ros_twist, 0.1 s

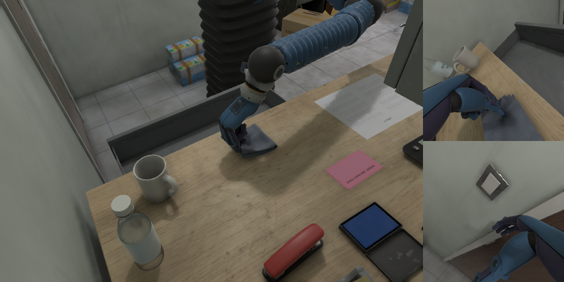R 844 87 516, 0 0 -100, 100 0 0, 116, tips 15 -27 139, 23 111 142, 6 111 142, -11 111 137. L 538 845 176, -12 0 -99, -99 0 12, 0, tips 16 -31 144, 15 -50 141, 6 -36 75, -9 -33 65. Camera 849 1356 777, -29 -65 -71, -87 48 -9

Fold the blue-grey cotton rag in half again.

right_twist: {linear: {x: 0.000, y: 0.002, z: 0.000}, angular: {x: 0.00, y: 0.00, z: 0.00}}
right_gripper: {position: 0.116}
right_thumb: {thumb_x: 0.000, thumb_y: 0.000, thumb_z: 0.000}
right_index: {index_x: 0.000, index_y: 0.000, index_z: 0.000}
right_middle: {middle_x: 0.000, middle_y: 0.000, middle_z: 0.000}
right_ring: {ring_x: 0.000, ring_y: 0.000, ring_z: 0.000}
left_twist: {linear: {x: -0.011, y: 0.001, z: 0.017}, angular: {x: 0.00, y: 0.45, z: 0.00}}
left_gripper: {position: 0.008}
left_thumb: {thumb_x: 0.001, thumb_y: 0.058, thumb_z: 0.001}
left_index: {index_x: 0.000, index_y: -0.061, index_z: 0.002}
left_middle: {middle_x: 0.000, middle_y: -0.014, middle_z: 0.012}
left_ring: {ring_x: 0.000, ring_y: 0.004, ring_z: 0.027}
